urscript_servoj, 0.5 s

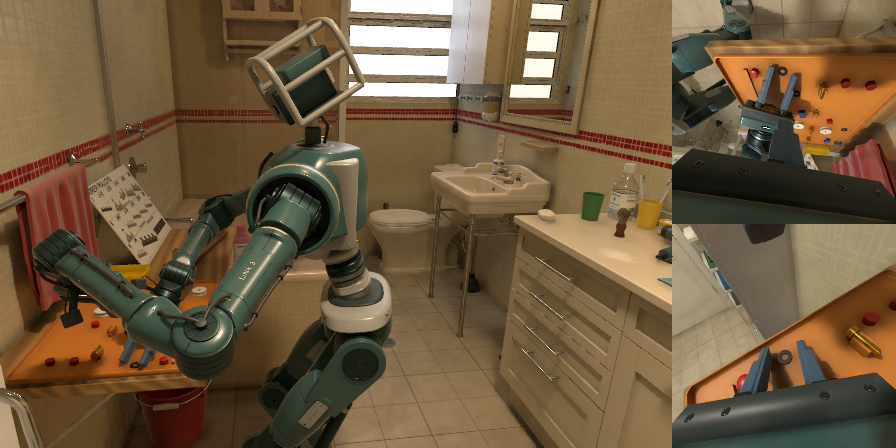R joints 64 0 -100 85 -139 26 29, 384 252 19, 18 80 -57, 98 -22 0, 36. L joints 32 61 -21 107 102 -94 -62, 402 270 140, -5 -57 -82, 100 -9 0, 0. Torso joints 356. Base. Camera -60 1086 590, 3 -95 -30, -100 -3 2
servoj([1.1211, -0.0047, -1.7433, 1.4823, -2.4304, 0.4616, 0.5052]) # right
rq_move(172) # right
servoj([0.5538, 1.0698, -0.3686, 1.8589, 1.7809, -1.6427, -1.0835]) # left
rq_move(255) # left
set_torso([0.356])
set_base([0.000, 0.000, 0.0000])

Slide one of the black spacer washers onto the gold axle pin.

servoj([1.1189, -0.0062, -1.7405, 1.4799, -2.4294, 0.4695, 0.5096]) # right
rq_move(218) # right
